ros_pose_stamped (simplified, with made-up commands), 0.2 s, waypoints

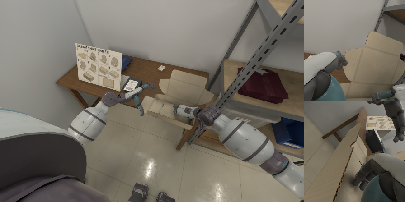R 581 -40 24, 46 -1 -89, 14 99 6, 70, tips 18 12 153, 29 102 155, 5 103 155. L 528 184 133, 8 -82 -57, -97 6 -22, 119, tips 22 44 130, 30 -159 130, 6 -160 132. Base. Camera 98 24 756, 56 20 -80, 33 -94 0
right_pose: {position: {x: 0.5811, y: -0.0395, z: 0.0235}, orientation: {x: 0.076, y: 0.968, z: 0.012, w: 0.239}}
right_gripper: {position: 0.0704}
right_thumb: {thumb_x: 0.0176, thumb_y: 0.0117, thumb_z: 0.1529}
right_index: {index_x: 0.0288, index_y: 0.1023, index_z: 0.1545}
right_middle: {middle_x: 0.0053, middle_y: 0.1028, middle_z: 0.1547}
left_pose: {position: {x: 0.5283, y: 0.1837, z: 0.1332}, orientation: {x: 0.566, y: -0.680, z: 0.384, w: 0.264}}
left_gripper: {position: 0.1190}
left_thumb: {thumb_x: 0.0217, thumb_y: 0.0442, thumb_z: 0.1303}
left_index: {index_x: 0.0298, index_y: -0.1593, index_z: 0.1302}
left_middle: {middle_x: 0.0060, middle_y: -0.1603, middle_z: 0.1317}
base: {forward: 0.0000, left: 0.0000, turn_left: 0.000}

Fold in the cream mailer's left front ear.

right_pose: {position: {x: 0.5810, y: -0.0411, z: 0.0099}, orientation: {x: 0.073, y: 0.969, z: 0.012, w: 0.234}}
right_gripper: {position: 0.0699}
right_thumb: {thumb_x: 0.0311, thumb_y: 0.0140, thumb_z: 0.1541}
right_index: {index_x: 0.0332, index_y: 0.1059, index_z: 0.1551}
right_middle: {middle_x: 0.0053, middle_y: 0.1031, middle_z: 0.1547}
left_pose: {position: {x: 0.5687, y: 0.1864, z: 0.0465}, orientation: {x: 0.653, y: -0.558, z: 0.412, w: 0.304}}
left_thumb: {thumb_x: 0.0215, thumb_y: 0.0439, thumb_z: 0.1301}
left_index: {index_x: 0.0297, index_y: -0.1593, index_z: 0.1301}
left_middle: {middle_x: 0.0062, middle_y: -0.1602, middle_z: 0.1308}
base: {forward: 0.0001, left: 0.0002, turn_left: 0.001}
